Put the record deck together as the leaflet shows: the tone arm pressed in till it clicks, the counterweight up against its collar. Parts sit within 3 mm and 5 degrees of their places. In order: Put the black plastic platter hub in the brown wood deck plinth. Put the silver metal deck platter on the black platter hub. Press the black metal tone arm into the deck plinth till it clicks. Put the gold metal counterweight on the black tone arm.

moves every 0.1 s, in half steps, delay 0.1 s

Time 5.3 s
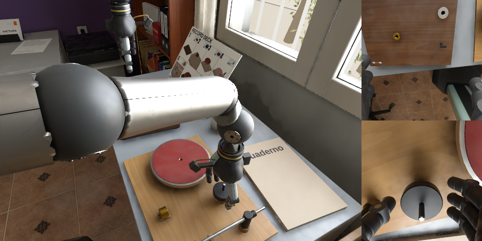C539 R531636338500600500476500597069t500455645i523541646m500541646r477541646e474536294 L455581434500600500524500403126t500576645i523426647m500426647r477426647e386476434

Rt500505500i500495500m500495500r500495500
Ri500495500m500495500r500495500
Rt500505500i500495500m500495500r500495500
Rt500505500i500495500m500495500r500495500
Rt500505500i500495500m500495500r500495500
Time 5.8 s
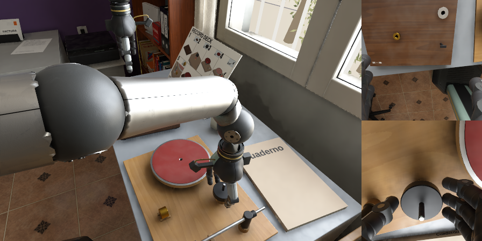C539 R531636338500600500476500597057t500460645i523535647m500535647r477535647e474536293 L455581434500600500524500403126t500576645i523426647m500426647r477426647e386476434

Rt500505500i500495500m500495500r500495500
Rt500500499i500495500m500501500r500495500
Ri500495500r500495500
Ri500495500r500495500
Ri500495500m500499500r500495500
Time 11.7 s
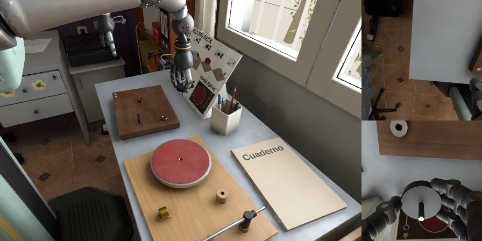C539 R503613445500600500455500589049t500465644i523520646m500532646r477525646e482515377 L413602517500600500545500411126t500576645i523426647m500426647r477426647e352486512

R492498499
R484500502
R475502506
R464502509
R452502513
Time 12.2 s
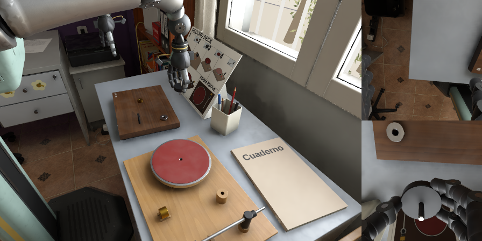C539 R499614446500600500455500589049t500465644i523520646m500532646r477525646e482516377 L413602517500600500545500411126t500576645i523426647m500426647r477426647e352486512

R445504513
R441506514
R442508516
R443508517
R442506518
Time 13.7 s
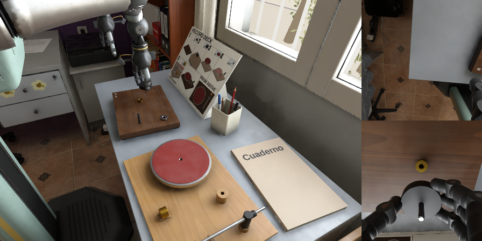C539 R461619459500600500455500589049t500465644i523520646m500532646r477525646e471520391 L413602517500600500545500411126t500576645i523426647m500426647r477426647e352486512

hold
R498500497
R494502495
R490502493
R487502492502500499500
R484506489
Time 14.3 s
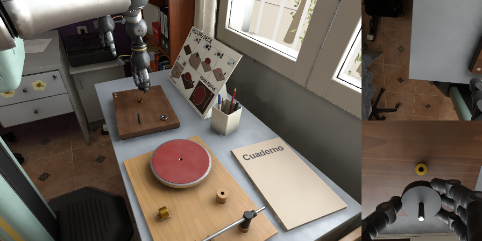C539 R460620459500600500455500589049t500465644i523520646m500532646r477525646e472521391 L413602517500600500545500411126t500576645i523426647m500426647r477426647e352486512

R482508489502500499500
R479508488502500499500
R479508488503500498500i500486496
R483510490
R487512492
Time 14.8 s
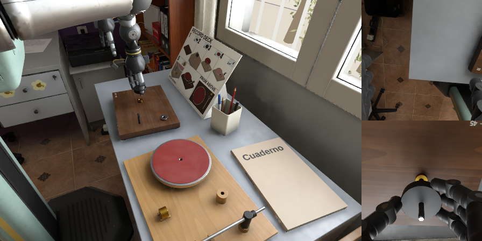C539 R455623456502600502455499589049t500465644i523520646m500532646r477525646e473522389 L413602517500600500545500411126t500576645i523426647m500426647r477426647e352486512

R491512494
R496510498
R499508498
R499504496
R499500496
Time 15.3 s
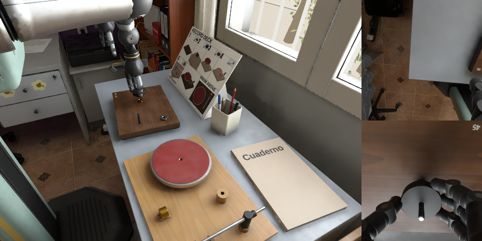C539 R454626456502600502455499589049t500465644i523520646m500532646r477525646e473524390 L413602517500600500545500411126t500576645i523426647m500426647r477426647e352486512

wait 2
R499498498
R499500498
R499502498
R502502499
R502504499
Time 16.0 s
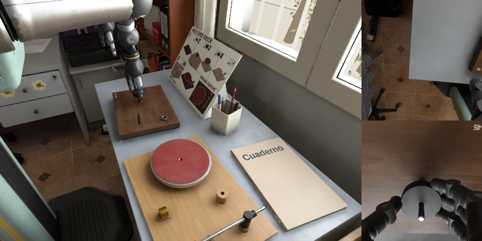C539 R454627456502600502455499589049t500465644i523520646m500532646r477525646e472525390 L413602517500600500545500411126t500576645i523426647m500426647r477426647e352486512

R499504498
R498504497
R500504497
R500504497
R500504497
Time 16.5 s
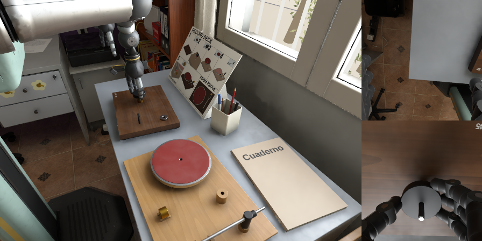C539 R454628456502600502455499589049t500465644i523520646m500532646r477525646e472526390 L413602517500600500545500411126t500576645i523426647m500426647r477426647e352486512

R499504498
R499504498
hold
R500500497
R500500497
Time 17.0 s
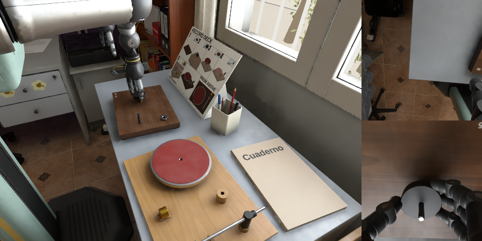C539 R454630456502600502455499589049t500465644i523520646m500532646r477525646e472527390 L413602517500600500545500411126t500576645i523426647m500426647r477426647e352486512

hold
hold
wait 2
R498500497
R498504497
R500506497
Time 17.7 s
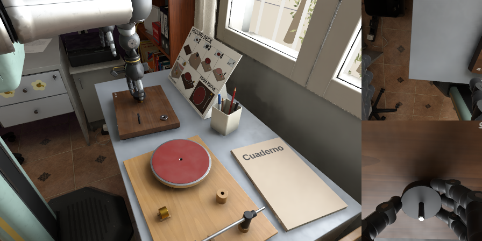C539 R454630456502600502455499589049t500465644i523520646m500532646r477525646e472527390 L413602517500600500545500411126t500576645i523426647m500426647r477426647e352486512

R500506497
R499508496
R500508497
R500508497
R500510497
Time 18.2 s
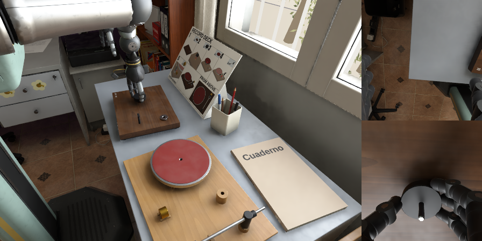C539 R454633456502600502455499589049t500465644i523520646m500532646r477525646e472529390 L413602517500600500545500411126t500576645i523426647m500426647r477426647e352486512

R500510497
R499508498
R499508498
R500510497
hold
R500510497
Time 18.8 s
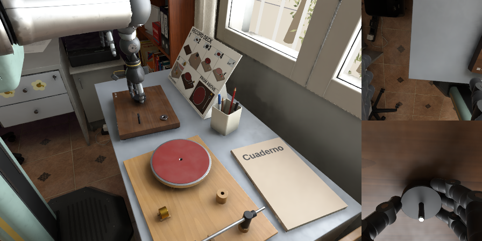C539 R454634456502600502455499589049t500465644i523520646m500532646r477525646e471530391 L413602517500600500545500411126t500576645i523426647m500426647r477426647e352486512

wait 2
Rt500515497i500493498m500491499r500491498
R500508497t500499500i500499500m500499500r500499500
R500506497i500501500m500501500r500501500
R500504497
R499500496t500501500i500501500m500501500r500501500
Rt500499500i500501500m500501500r500501500
Rt500496500i500505500m500505500r500505500
R499496498t500491500i500514500m500510500r500514500
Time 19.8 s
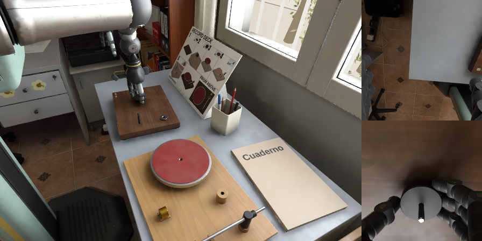C539 R454634456502600502455499589053t500463644i523523647m500534646r477527647e471530391 L413602517500600500545500411126t500576645i523426647m500426647r477426647e352486512

Rt500488500i500521499m500512500r500520499
Rt500488501i500521500m500511500r500517500
Rt500492500i500513500m500506500r500509500
Rt500497500m500502500
Rt500501500m500499500
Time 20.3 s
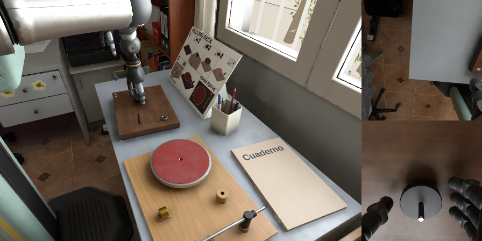C539 R454634456502600502455499589077t500452645i523543647m500546647r477545646e471530391 L413602517500600500545500411126t500576645i523426647m500426647r477426647e352486512

Rm500499500
Rt500502500
R499494496
R499488496
R500480497
R500474497
R502466499498500501500e498478504
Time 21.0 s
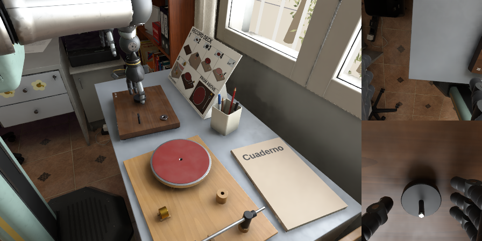C539 R454632456502600502455499589077t500451645i523546647m500547647r477546647e472529390 L413602517500600500545500411126t500576645i523426647m500426647r477426647e352486512

R503460500e499472506
R502458499498500501500
R500460497498500501500
R502466496498500501500
R503474498
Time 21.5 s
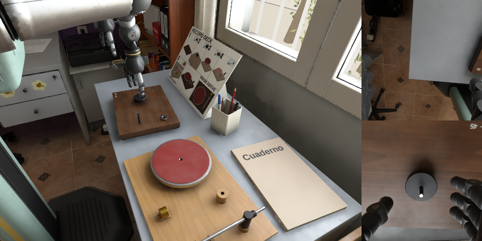C539 R455622456501600501455499589077t500451645i523546647m500547647r477546647e473522390 L413602517500600500545500411126t500576645i523426647m500426647r477426647e352486512

R500484497498500501500
R500490497
R499494498
hold
hold
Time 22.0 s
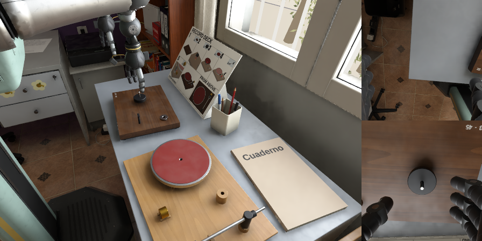C539 R455618456500600500455500589077t500451645i523546647m500547647r477546647e473520390 L413602517500600500545500411126t500576645i523426647m500426647r477426647e352486512

hold
R501496492500502500500 L499496496t500496500i500504500m500504500r500504500
R504496485500506500500 L501494494t500493500i500507500m500507500r500507500
R508494477500514500500e514486485 L504490492t500490500i500510500m500510500r500510500
R512494469500520500500e517478480 L506486491t500489500i500510500m500510500r500510500
R515492459500524500500e523486473 L508482487t500490500i500511500m500511500r500511500
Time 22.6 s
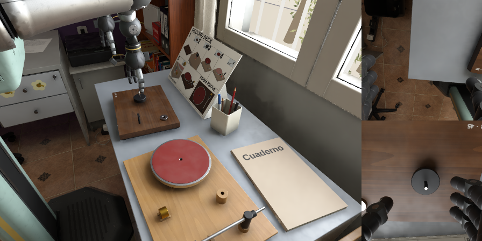C539 R456618454500600500460500592077t500451645i523546647m500547647r477546647e474519388 L414601516500600500545500411118t500569645i523433647m500433647r477433647e352485512

R515490454500528500500e528494467 L509482486t500492500i500511500m500511500r500511500
R519490451500530500500e530488460 L511482484t500494500i500511500m500511500r500511500
R520490453500532500500e526478461 L509482486t500495500i500511500m500511500r500511500
R519490451500532500500e523482463 L509480486t500494500i500511500m500511500r500511500
R519488451500530500500 L510478487t500493499i500511500m500511500r500511500
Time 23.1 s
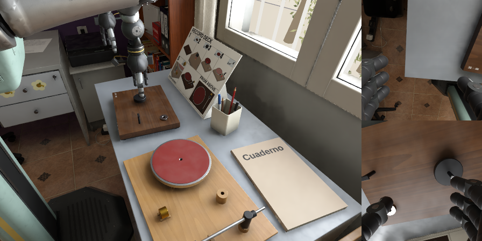C539 R461616442500600500486500599077t500451645i523546647m500547647r477546647e482514378 L416597513500600500545500411091t500558646i523449647m500449647r477449647e353483510

R519488451500530500500 L512480486t500491499i500511500m500511500r500511500
R519488451500530500500 L511480484t500490500i500512500m500512500r500512500
R515492459500524500500e515490469 L509482488t500490500i500511500m500511500r500511500
R511496467500520500500e506476481 L506486491t500490500i500505500m500505500r500505500
R507496480500514500500e502480489 L502492493t500490500i500504500m500504500r500504500
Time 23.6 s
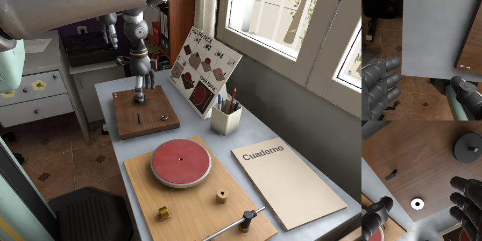C539 R466613431501600501511499599077t500451645i523546647m500547647r477546647e488512366 L419592511500600500545500411067t500549645i523464647m500464647r477464647e355480509

R503496488 L499494496t500490500
R502496493498502501500 Lt500494500i500501500m500501500r500501500
Lt500493499i500505499m500505499r500505499
Lt500499500i500501500m500501500r500501500
Lt500496500
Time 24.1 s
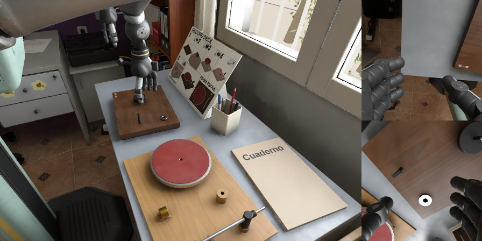C539 R467612428500600500519500598077t500451645i523546647m500547647r477546647e488509364 L420591510500600500545500411049t500536645i523469647m500469647r477469647e355479508

hold
L499498496i500499500m500499500r500499500
R499500496501498502500
R501500494501496502500
R502498493501492502500
R505498494501488502500
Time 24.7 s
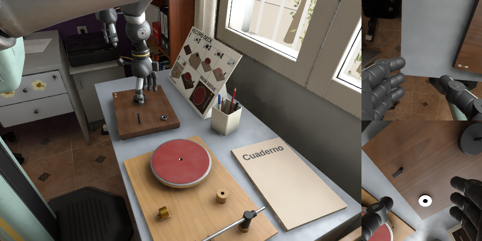C539 R467613427499600500517500599077t500451645i523546647m500547647r477546647e489509364 L420591510500600500545500411045t500532645i523470647m500470647r477470647e355479508

R505500494502486503500e508510487 L499498498
R506500491504484505500e510514483
R507500490504482505500e508510484
R509500488504478505500e509506481
R509500488504476505500e509510481
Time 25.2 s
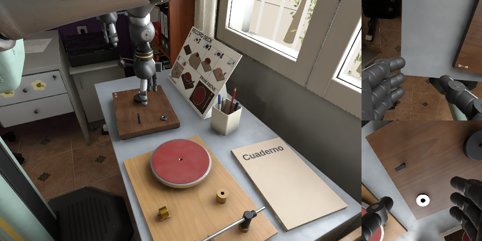C539 R469613426496600502502498600077t500451645i523546647m500547647r477546647e491511360 L420591510500600500545500411045t500532645i523470647m500470647r477470647e355479508

R510500487505474506500e509512478
R512500486506470508500e511512472
R514500485508468507500e510512473
R514500482508466507500e512518469
R516500481509466506500e511518467
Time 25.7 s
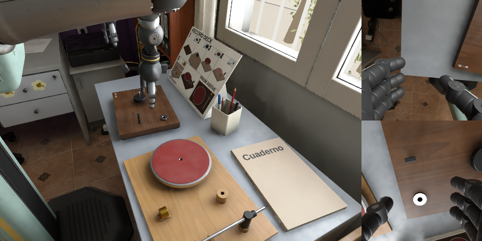C539 R473613423489599505475492596077t500451645i523546647m500547647r477546647e493513352 L420591510500600500545500411045t500532645i523470647m500470647r477470647e355479508

R517502480512464506500e510514463
R517502480512460506500e510514463
R518502477514458505500e509516461
R519500476515458504500e509514456
R520502473518458504500e505520454
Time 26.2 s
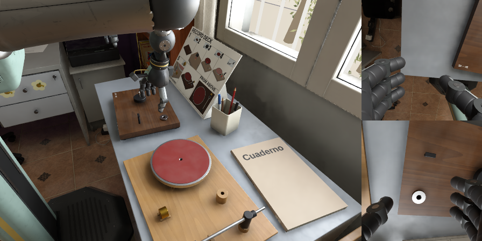C539 R477614417481598510443480580077t500451645i523546647m500547647r477546647e496517342 L420591510500600500545500411045t500532645i523470647m500470647r477470647e355479508

R521502472518456504500e507516452
R523502471518454501500e505520454
R525502469522454499500e503516450
R522504466522454499500e501518452
R524502465523452498500e500518450
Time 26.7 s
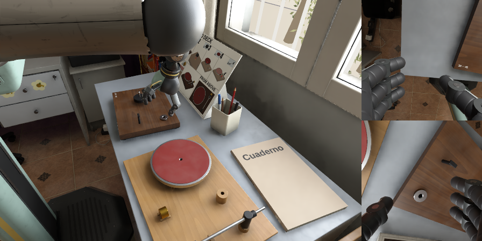C539 R484615410473595518416468544077t500451645i523546647m500547647r477546647e497522328 L420591510500600500545500411045t500532645i523470647m500470647r477470647e355480508

R523504463526452495500e496516448 Le507500502
R524504462528452494500e495514446
R526502461527454493500e493512450
R523506458527454490500e491520447
R523502458529454489500e488514447
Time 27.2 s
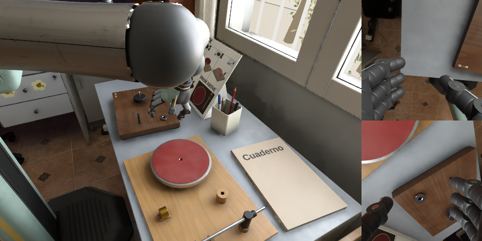C539 R490616401468591527405468496077t500451645i523546647m500547647r477546647e496526314 L420591510500600500545500411045t500532645i523470647m500470647r477470647e355479509

R521504455528454487500e487514450
R523502453528456484500e487510450
R523502453528456484500e484512452
R521504452528456481500e484514452
R520504453527458480500e480510453
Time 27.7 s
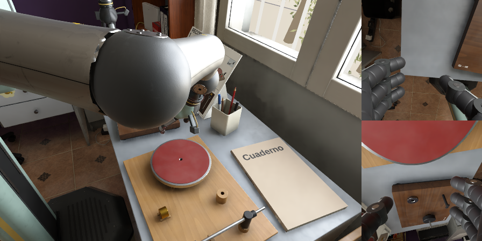C539 R496617390466587536412485455077t500451645i523546647m500547647r477546647e492529299 L420591510500600500545500411045t500532645i523470647m500470647r477470647e355479509

R519502451527460480500e481508454
R519500451526460478500e478502457
R516502451523462478500e477506459
R516502451523464478500e479508461
R514502452522466476500
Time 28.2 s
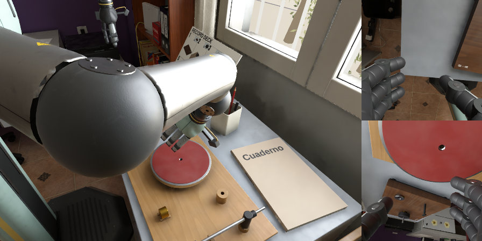C539 R502618376468584545438518423077t500451645i523546647m500547647r477546647e486531286 L420591509500600500545500411045t500532645i523470647m500470647r477470647e355479509

R514498452522466476500
R511500452519468476500
R511500454519470476500
R508500457518470477500e476506471
R509500458515472476500
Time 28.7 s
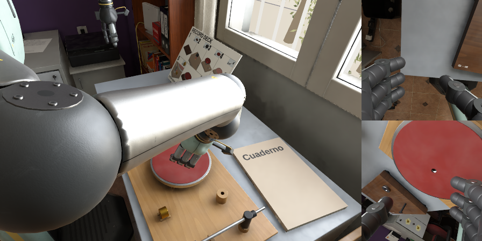C539 R506618365472581551467542415077t500451645i523546647m500547647r477546647e479530275 L420591509500600500545500411045t500532645i523470647m500470647r477470647e355479508

R507500460513474478500
R507498462512476479500
R505498464512480479500
R503496468511480482500
R502496469510482483500
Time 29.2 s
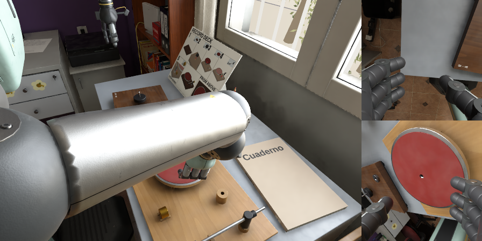C539 R508618354476580555498556417077t500451645i523546647m500547647r477546647e472530268 L420591509500600500545500411045t500532645i523470647m500470647r477470647e355479508

R504498472508484484500
R502498476506486485500
R502498479506488488500
R500498483504490489500
R499498486503492490500
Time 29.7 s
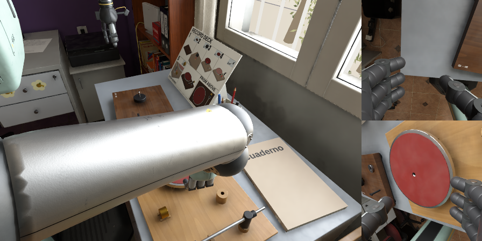C539 R509618347479579558519561424077t500451645i523546647m500547647r477546647e468530263 L420591509500600500545500411045t500532645i523470647m500470647r477470647e355479508

R499498488502494493500
R500498493502496496500
hold
hold
hold
hold
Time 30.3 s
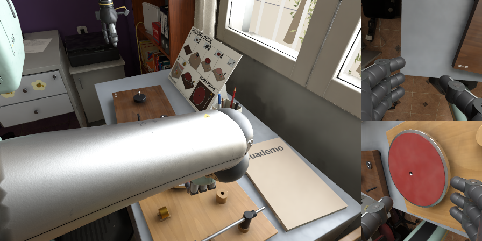C539 R510618345480579558525562425077t500451645i523546647m500547647r477546647e466529262 L420591509500600500545500411045t500532645i523470647m500470647r477470647e355479509

hold
R497498502
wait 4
L497498502500498500500
L495496506500496497500
L492496513499494496500
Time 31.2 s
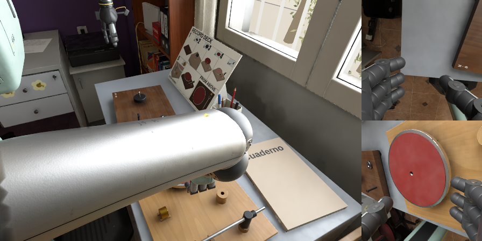C539 R510618345480579558525562425077t500451645i523546647m500547647r477546647e466529262 L420590510500600500546500411045t500532645i523470647m500470647r477470647e355479509

L490496517501492494500
L488496521501490494500
L487496522500488493500e470508503
L486496525500486490500e464510502
L486496525499484488500
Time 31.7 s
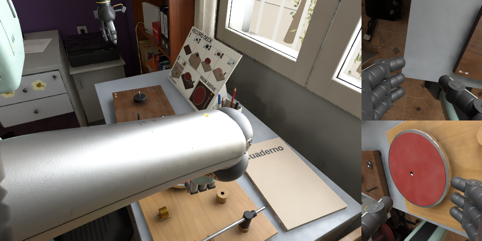C539 R510618345480579558525562425077t500451645i523546647m500547647r477546647e466529262 L418590515506600500554497416045t500532645i523470647m500470647r477470647e348482509

L483500525499482488500
L483504525498482487500
L487506522496482488500
L490510520495482486500
L495514514494482485500
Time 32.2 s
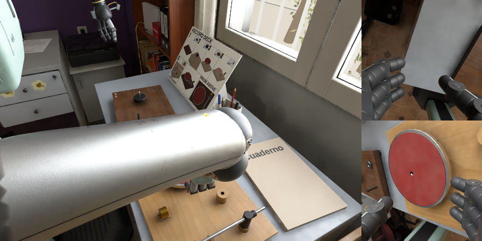C539 R509618345480579558525562425077t500451645i523546647m500547647r477546647e466529262 L415591522518598499566488426045t500532645i523470647m500470647r477470647e335490511

L500518507492482483500e462556506
L506522501491484484500e466564508
L512526493489486486500e474570509
L523530488489488486500e486578511
L533530478488490484500e490582510
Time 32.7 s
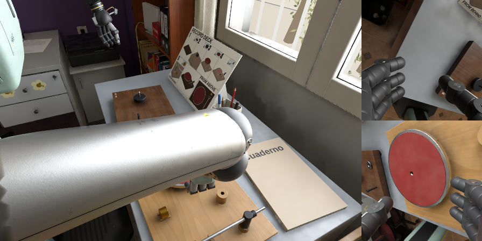C539 R509618345480579558525562425077t500451645i523546647m500547647r477546647e467529262 L417597522532595494573472438045t500532645i523470647m500470647r477470647e325505512

L545530469488492484500e498584511
R497498500 L556526461488496484500
L564524452486500485500
L572518446488502487500e540578513
L581514438490506487500e551572512
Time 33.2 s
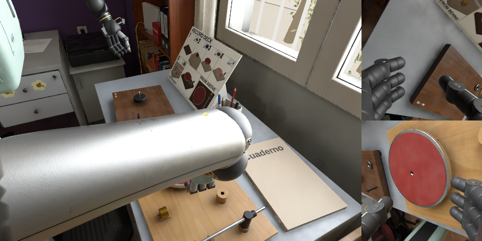C539 R509618345480579558525562425077t500451645i523546647m500547647r477546647e466529262 L432604512545588485571454446045t500532645i523470647m500470647r477470647e326527515

L594504428492508486500e567564513
L594500418490510487500e576556511
L598492407489514488500e586548508
L603488387484516489500e599542506
L604482368480518490500e610534501
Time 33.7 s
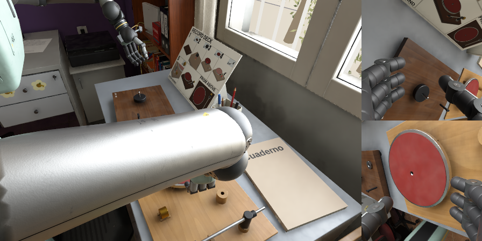C539 R509617345481579558525562425077t500451645i523546647m500547647r477546647e466529262 L458605490552580471559442445045t500532645i523470647m500470647r477470647e344543518

L595478360477520492500e614522495
L586472351478524494500e617510490
L571470358482524496500e614498485
L559470362486524498500e612488479
L547472368490522500500e608478475
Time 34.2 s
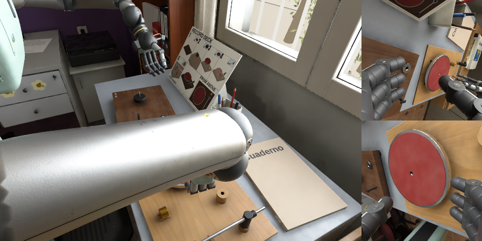C539 R509618345480579558525562425077t500451645i523546647m500547647r477546647e466529262 L482598451547570447545429446045t500532645i523470647m500470647r477470647e375548516

L534474378496522501500e600472471
L525478389500522503500e595462467
L517482402502520503500e588456464
L513486413504518502500e575456464
L506490424506518501500e565456464
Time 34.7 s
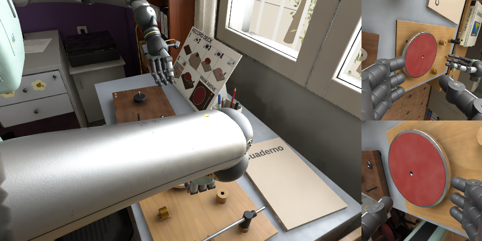C539 R510618345480579558525562425077t500451645i523546647m500547647r477546647e466529262 L490593422535570438536429440045t500532645i523470647m500470647r477470647e401539508

L502494436507516502500e561456462
L499496446508512504500e554456462
L498498454508510501500e545462467
L498500464508510501500e539468469
L497502472507508502500e531474472
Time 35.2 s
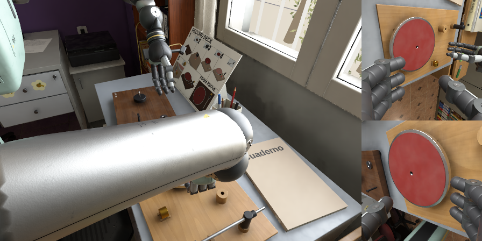C539 R509618345480579558525562425077t500451645i523546647m500547647r477546647e466529262 L491592404524575439528434430045t500532645i523470647m500470647r477470647e416527498

R498498501 L496500478506506501500e524472475
Re504506505 L495502484506504501500e518480477
L497500490504504499500e514488482
L496500495e507494490
hold
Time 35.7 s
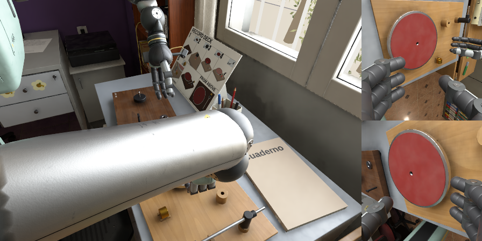C539 R510618345480579558525562425077t500451645i523546647m500547647r477546647e466530262 L491593399520579442525438426045t500532645i523470647m500470647r477470647e422521492

L496498501
L498496501500500500500
hold
Ri500499500m500499500r500499500
R497500500t500504500i500496500m500496500r500496500 L497504500
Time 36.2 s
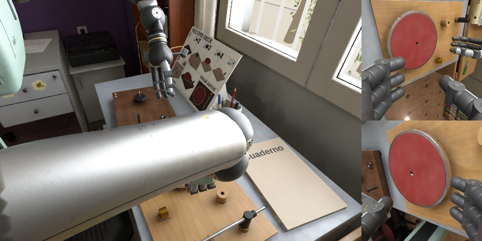C539 R510618345480579558525562425077t500451645i523546647m500546647r477546647e466531262 L491593399520579442525438425045t500532645i523470647m500470647r477470647e422520492

R497502500t500507500i500493500m500492500r500492500 L497510500
R497506502t500510500i500490500m500490500r500490500 L499520498
R498512504t500511500i500488500m500488500r500488500 L499530496
R497518502t500511500i500494500m500495500r500495500 L498542494
R497522502t500505500i500495500m500495500r500495500 L500552493
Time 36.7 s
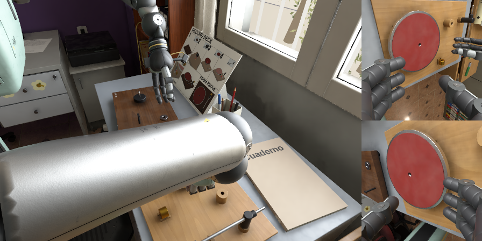C539 R510620345480579558525562425056t500461645i523535647m500535647r477535647e466531262 L491599398520579442525438425045t500532645i523470647m500470647r477470647e423523491

R497522502t500505500i500496500m500496500r500496500 L501556492
R497524502i500497500m500497500r500497500 L503556490
R497524502t500501500i500499500m500499500r500499500 L501556492
R497524502t500501500i500499500r500499500 L501556492
R497522502t500507498i500496499m500496499r500496499 L501558492
